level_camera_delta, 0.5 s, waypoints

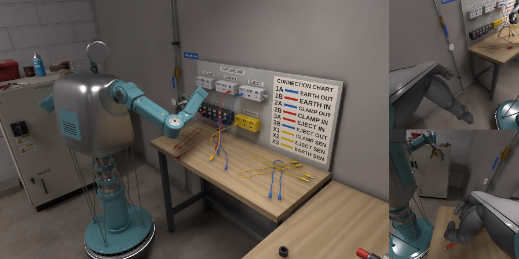R -144 589 1483, -51 84 -20, -35 1 94, 11, tips 17 28 106, 18 66 108, 6 44 74. L -707 559 1871, 21 91 -36, -87 0 -50, 96, tips 15 12 123, 21 -106 124, 4 -106 125. Base. Camera 790, -2 41 91, 100 6 0

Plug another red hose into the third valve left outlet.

R449545497500432503501t500499500i500500500m500499501 B500500500
